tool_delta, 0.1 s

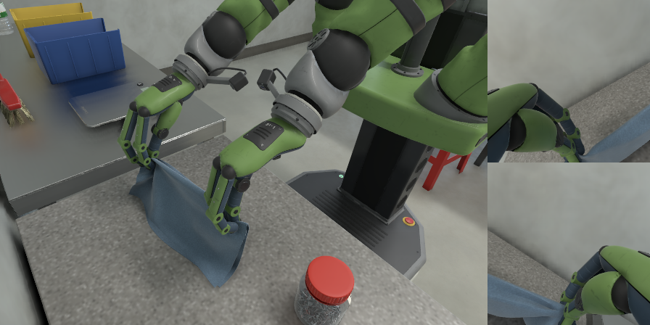R -146 349 418, -25 94 -24, -69 -34 -64, 0, tips 10 32 146, 21 43 144, 4 47 145. L -3 337 284, -17 97 -17, 71 24 66, 0, tips 14 -32 146, 25 -42 143, 6 -43 144. Camera 1238, 3 64 77, 100 -4 0

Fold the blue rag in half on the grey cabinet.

R500463501500500500500t507532496i496482490m501487493 L499537508500500500500t503465494i493516490m499512494
